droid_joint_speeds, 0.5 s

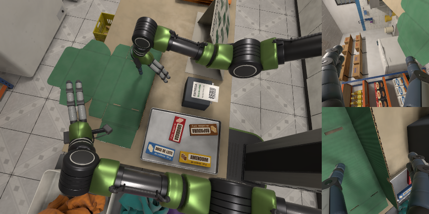R joints -3 44 57 -4 -87 -163, 685 -182 59, -41 11 -90, -87 23 43, 126, tips 0 -75 145, 12 74 147, -12 73 146. L joints 2 50 51 36 -72 -73, 857 64 235, 48 -87 -10, 16 19 -97, 126, tips 0 75 145, 12 -74 146, -12 -74 147. Torso joints 565. Base. Camera 590 201 727, 3 -34 -94, -97 -24 5

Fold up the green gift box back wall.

[0.00, 0.00, -0.01, 0.00, 0.01, 0.00, 0.00, 0.000, 0.000, 0.000, 0.000, 0.000, 0.000, 0.000, 0.000, 0.000, 0.01, 0.02, -0.04, 0.02, 0.01, -0.04, 0.00, 0.000, 0.000, 0.000, 0.000, 0.000, 0.000, 0.000, 0.000, 0.000, 0.000, 0.000, 0.000, 0.000]
